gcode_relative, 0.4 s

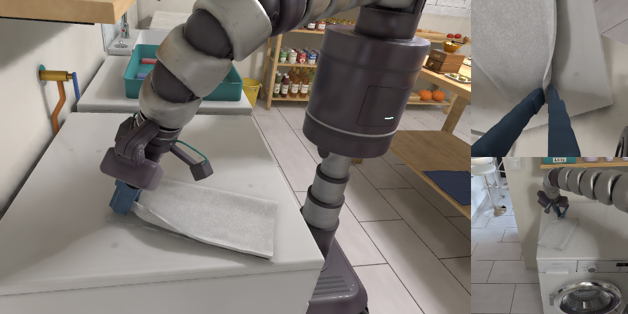R 414 -675 29, -19 -36 -91, 92 -40 -3, 12. Camera 873 -585 411, -83 20 -52, 17 98 10

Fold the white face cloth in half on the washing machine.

G91 G1 X9.5 Y-0.4 Z5.3 A-0.7 B-1.3 C0.7 S33.9
